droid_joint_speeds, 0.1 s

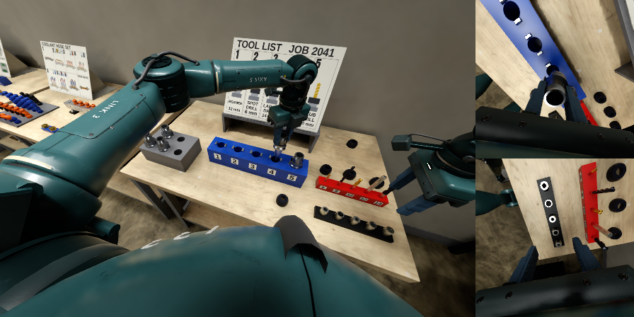R joints 99 69 -97 119 -87 90 -37, 390 -294 991, 0 0 -100, 100 -6 0, 60. L joints 93 7 -94 67 -86 88 -80, 529 -1 979, 0 0 -100, 65 -76 0, 31. Torso joints 406. Base. Head 17 48. Camera 105 23 1332, 63 19 -75, 29 -96 0

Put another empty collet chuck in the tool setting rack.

[0.00, 0.00, 0.00, -0.01, 0.00, 0.00, -0.01, 0.45, -0.19, -0.02, -0.10, -0.02, -0.12, -0.18, 0.00, 1.00, 0.000, 0.000, 0.000, 0.00, 0.00, 0.00]
